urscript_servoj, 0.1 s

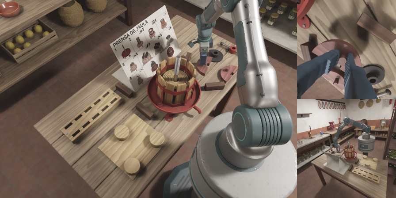R joints 47 58 87 -11 40 110, 412 -453 88, -15 -2 -99, 52 -85 -7, 17. Torso joints 255. Base. Camera 98 430 1029, 35 -43 -83, -79 -62 -1
servoj([0.8208, 1.0143, 1.5244, -0.1881, 0.6991, 1.9203])
rq_move(206)
set_torso([0.255])
set_base([0.000, 0.000, 0.0000])

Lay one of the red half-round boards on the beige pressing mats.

servoj([0.8136, 0.9381, 1.5341, -0.1701, 0.7691, 1.9274])
rq_move(255)
